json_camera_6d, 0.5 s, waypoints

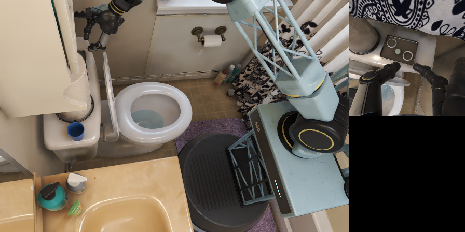R -337 -299 1126, -68 50 54, -40 -87 30, 32, tips 0 -29 176, 30 122 159, 0 26 178, -30 124 157. Camera 1017, 20 -39 -90
{"arm": {"position": [-0.337, -0.299, 1.126], "rotation": [-0.617, 0.009, -0.787, -0.396, -0.868, 0.300], "gripper": 0.032, "thumb": [0.000, -0.029, 0.176], "index": [0.030, 0.122, 0.159], "middle": [0.000, 0.026, 0.178], "ring": [-0.030, 0.124, 0.157]}}

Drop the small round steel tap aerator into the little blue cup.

{"arm": {"position": [-0.384, -0.241, 1.148], "rotation": [-0.512, 0.199, -0.836, -0.620, -0.759, 0.199], "gripper": 0.032, "thumb": [0.000, -0.029, 0.177], "index": [0.030, 0.126, 0.156], "middle": [0.000, 0.027, 0.178], "ring": [-0.030, 0.125, 0.157]}}
